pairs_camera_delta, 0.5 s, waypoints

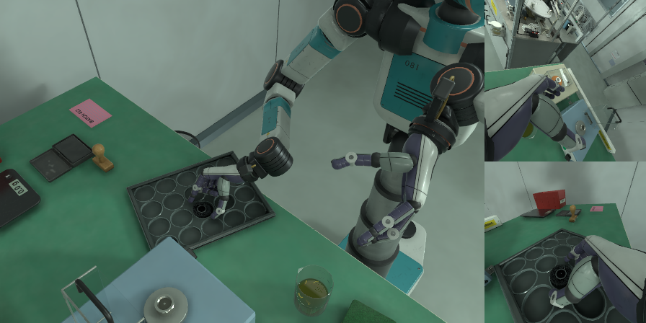R -100 108 1062, -44 88 16, -78 -47 42, 38, tips 15 5 122, 15 83 123, 7 33 76, -8 29 70, -17 31 61. L 159 56 609, -94 30 17, -25 -93 28, 93, tips 15 10 122, 21 -103 119, 4 -105 123, -13 -106 119, -28 -101 98. Camera 866, -1 -69 -73

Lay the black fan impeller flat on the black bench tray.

R: position x=+21 y=-49 z=-13 rotation rx=-0.5 ry=-0.3 rz=+0.4 grip=+5 thumb thumb_x=+0 thumb_y=-2 thumb_z=+0 index index_x=+0 index_y=+6 index_z=+0 middle middle_x=-1 middle_y=+3 middle_z=+10 ring ring_x=+0 ring_y=+2 ring_z=+6 little little_x=-1 little_y=+0 little_z=+7 | L: position x=+0 y=+0 z=+0
